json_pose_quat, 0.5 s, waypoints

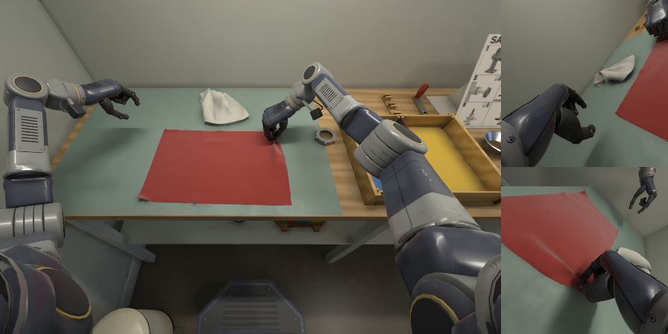R 622 -78 874, 0 0 -100, -17 98 0, 0, tips 16 41 122, 17 54 124, 7 45 63, -10 43 56, -22 42 51. L 643 384 982, 28 -20 -94, -77 54 -35, 24, tips 15 -20 124, 15 -74 126, 7 -43 74, -10 -40 66, -21 -39 59. Base. Head 0 55. Camera 107 2 1430, 57 0 -82, 0 -100 0
{"right": {"position": [0.622, -0.078, 0.874], "rotation": [0.001, -0.087, 0.996, 0.001], "gripper": 0.000, "thumb": [0.016, 0.041, 0.122], "index": [0.017, 0.054, 0.124], "middle": [0.007, 0.045, 0.063], "ring": [-0.010, 0.043, 0.056], "little": [-0.022, 0.042, 0.051]}, "left": {"position": [0.643, 0.384, 0.982], "rotation": [0.081, -0.455, 0.873, -0.156], "gripper": 0.024, "thumb": [0.015, -0.020, 0.124], "index": [0.015, -0.074, 0.126], "middle": [0.007, -0.043, 0.074], "ring": [-0.010, -0.040, 0.066], "little": [-0.021, -0.039, 0.059]}, "base": [0.000, 0.000, 0.000], "head": [0.000, 0.958]}

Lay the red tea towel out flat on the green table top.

{"right": {"position": [0.622, -0.081, 0.891], "rotation": [0.001, -0.087, 0.996, 0.000], "thumb": [0.019, 0.067, 0.109], "index": [0.022, 0.027, 0.110], "little": [-0.021, 0.042, 0.052]}, "left": {"index": [0.015, -0.073, 0.126], "middle": [0.006, -0.043, 0.073]}}
